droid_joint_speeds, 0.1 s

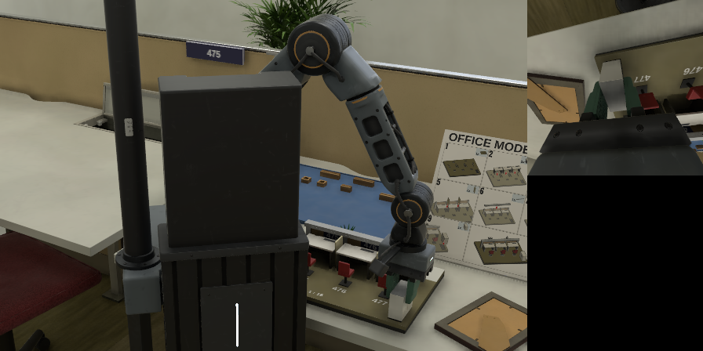R joints 122 35 117 -2 29 -80, -151 -334 69, 0 3 -100, 65 76 2, 28. Torso joints 489. Base. Camera -1267 136 812, 91 -16 -39, -17 -99 0

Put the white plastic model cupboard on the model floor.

[0.00, 0.06, -0.02, 0.00, -0.04, 0.00, 0.77, 0.000, 0.000, 0.000, 0.00]
